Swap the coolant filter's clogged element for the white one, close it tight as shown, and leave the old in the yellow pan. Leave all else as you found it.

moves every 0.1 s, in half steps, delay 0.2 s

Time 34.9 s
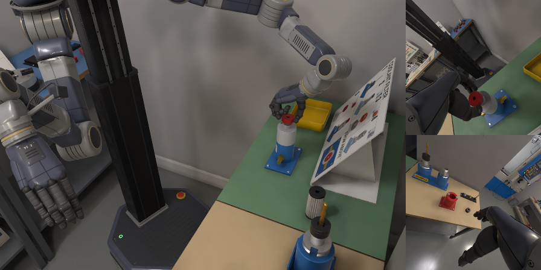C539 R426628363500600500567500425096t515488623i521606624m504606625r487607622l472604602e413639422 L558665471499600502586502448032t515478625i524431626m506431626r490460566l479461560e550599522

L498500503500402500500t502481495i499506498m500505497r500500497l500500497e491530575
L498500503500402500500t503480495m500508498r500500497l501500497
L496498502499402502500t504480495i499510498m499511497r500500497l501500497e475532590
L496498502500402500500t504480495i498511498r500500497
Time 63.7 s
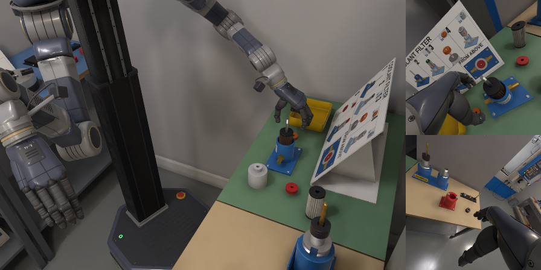C539 R426628363500600500567500425096t515488623i521606624m504606625r487607622l472604602e413639422 L561678479501600499411501545071t515496624i524411626m506410625r490460564l479461559e518629569

L480488466
L489496485
L495498497
hold
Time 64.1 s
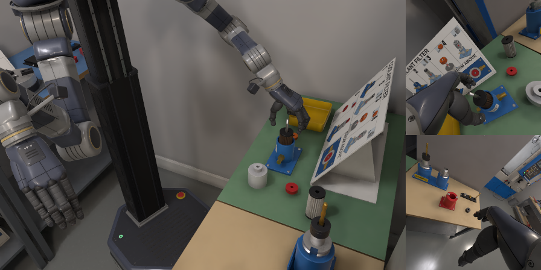C539 R426628363500600500567500425096t515488623i521606624m504606625r487607622l472604602e413639422 L557674471501600499411501545071t515496624i524411626m506410625r490460566l479461559e520631562

hold
L500524500t500494501i499504500m500504500
L500546500t500486501i499511500m500512500e493506500
L500532500t500487500i500511500m500512500
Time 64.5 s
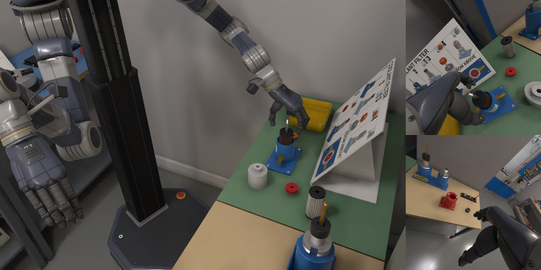C539 R426628363500600500567500425096t515488623i521606624m504606625r487607622l472604602e413639422 L557675471501600499411501545070t515496624i524411626m506410625r490460566l479461559e521631561

L500508500498498499500t500491500i500511500m500512500
L500500500t500491500i500512500m500512500
L500498500500498500500t500491500i500507500m500505500
L502498501500496500500t500501500i500501500m500501500
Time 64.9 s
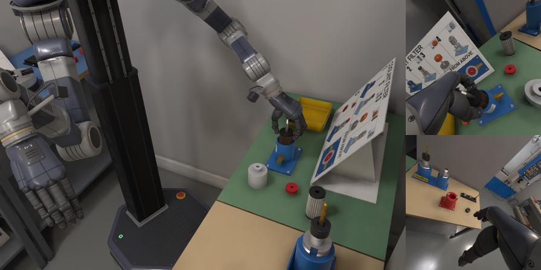C539 R426628363500600500567500425096t515488623i521606624m504606625r487607622l472604602e413639422 L557681470501600498410502544039t515481625i524427626m506427626r490460566l479461559e519632561

L500496503500496500500t501493498i499504499m500503498r500500499l500500499
L501470506500492500500t502485496i499508498m500508497r500500497l501500497
L501440506500488500500t502478494i499511497m500510496
L499418504500486500500t501480495r500500497l501499497
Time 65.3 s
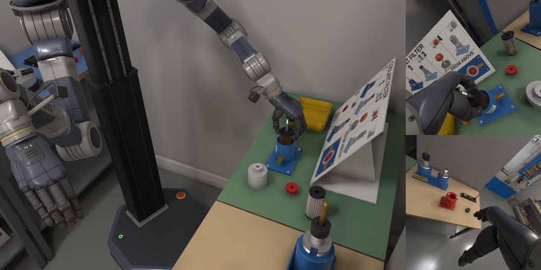C539 R426628363500600500567500425096t515488623i521606624m504606625r487607622l472604602e413639422 L558678471501600499409501540037t515480624i524428626m506428625r490460564l479461558e519633560

L501404506500486500500t501479495i499512497m500511497r500500497e535484478
L502398504500486500500l500500498e547476472
L503400502501486498500r500500497l500500498e550472464
L500412500500486500500e546470459
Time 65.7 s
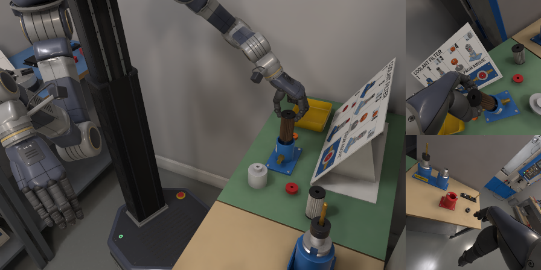C539 R426628363500600500567500425096t515488623i521606624m504606625r487607622l472604602e413639422 L558658471501600498405502530035t515480624i525429625m506429625r490460561l479460555e526630556

L499426502500486500500r500499497l500499498
L507456517500486500500
L520486541502486501500
L534512566502486501500r500499499l500499498
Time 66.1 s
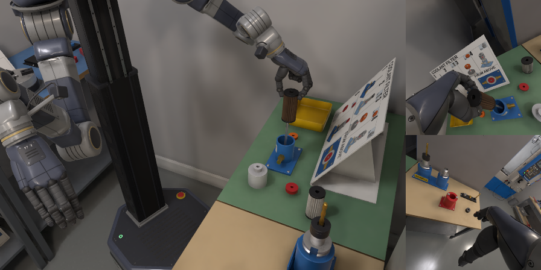C539 R426628363500600500567500425096t515488623i521606624m504606625r487607622l472604602e413639422 L559643472502600498402502521035t515480624i525429625m506429625r490459558l479460553e533625550

L544528583500486500500e457512565
L551536590498486499500e447510568
L554538590501486498500r499499499e446510560
L555538588501486498500e449508548
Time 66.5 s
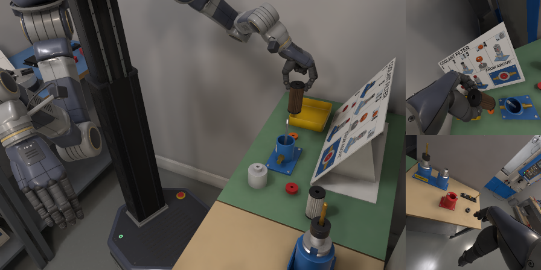C539 R426628363500600500567500425096t515488623i521606624m504606625r487607622l472604602e413639422 L569647489501600499400501509035t515480624i525429625m506429625r490458557l478458551e524627563

L554536587500486500500e454506541
L551542585500486500500e457506533
L551548585500486500500e460508526
L548552585500486500500e465508519
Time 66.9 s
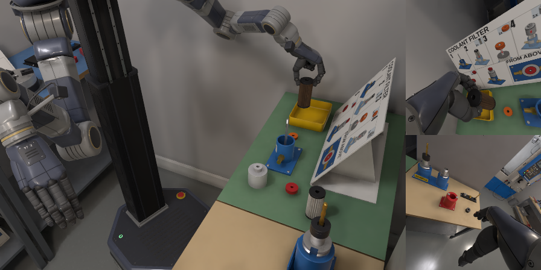C539 R426628363500600500567500425096t515488623i521606624m504606625r487607622l472604602e413639422 L580655506501600499400501499035t515480624i525429625m506429625r490458556l478458551e516628571

L544552580501486498500e470506515
L536550564501490498500e478506507
L525546547500492497500e484506501
L513528526t503479495r500499500e493504500
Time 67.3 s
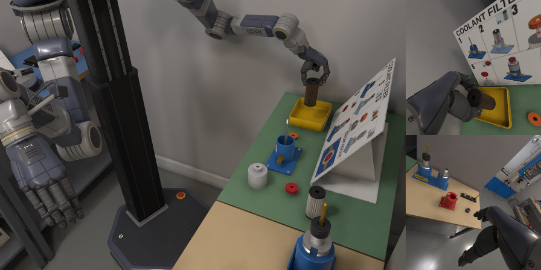C539 R426628363500600500567500425096t515488623i521606624m504606625r487607622l472604602e413639422 L591669526501600500401501488035t515480624i525429625m506429625r490458556l478458551e507630576

Le498502499
L497498500500500500500
hold
L497502500
